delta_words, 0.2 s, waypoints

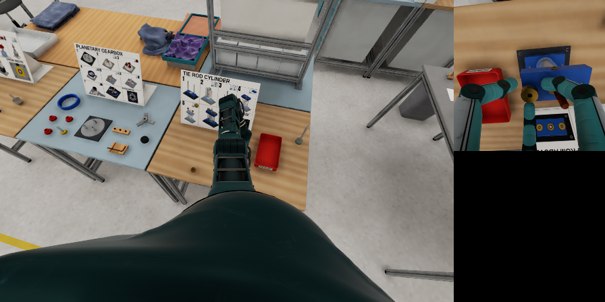R 55 762 449, 0 100 0, -65 0 76, 41, tips 0 -29 152, 25 14 152, -25 14 152. Base. Camera 1720, 0 87 50, 100 0 0

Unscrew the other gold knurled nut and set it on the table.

R right 0 close 11t500508500i493497500m507496500 B500500500
